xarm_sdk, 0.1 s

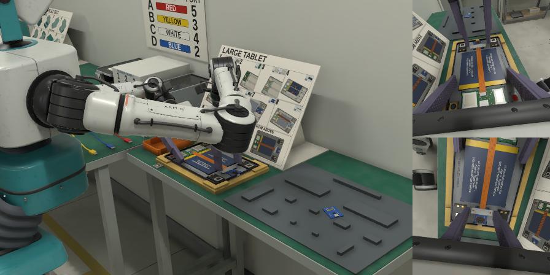R 496 -212 38, 0 0 -100, 99 -15 0, 57. L 517 -79 27, -13 -82 -56, -99 15 0, 120. Base. Camera -445 -1085 654, 65 65 -39, 69 -72 -7
right.set_servo_cartesian([495.8, -212.3, 37.7, -179.9, 0.0, 81.4])
right.set_gripper_position(378)
left.set_servo_cartesian([517.0, -78.6, 26.8, -180.0, -55.8, -98.8])
left.set_gripper_position(797)
base.move(0.0, 0.0, 0.0)

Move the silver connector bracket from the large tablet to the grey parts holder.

right.set_servo_cartesian([498.0, -212.3, 29.0, -179.9, 0.0, 81.7])
left.set_servo_cartesian([516.2, -77.4, 18.9, -180.2, -54.8, -98.6])
